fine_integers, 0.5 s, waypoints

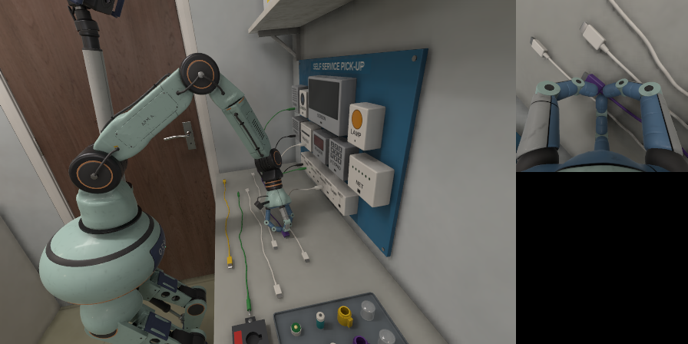R 472 -38 5, 6 -43 -90, -12 89 -44, 8, tips 0 -15 131, 9 5 132, -9 5 131. Base. Camera 319 -678 539, 12 90 -42, 98 -17 -9
47193,-3761,484,-2030,30262,-6982,820,0,-1531,13100,919,518,13209,-929,478,13138,0,0,0

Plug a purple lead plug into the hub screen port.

47115,-3648,2266,-1826,29159,-10419,0,0,-1306,13114,646,389,13047,-712,437,13028,-13,1,3
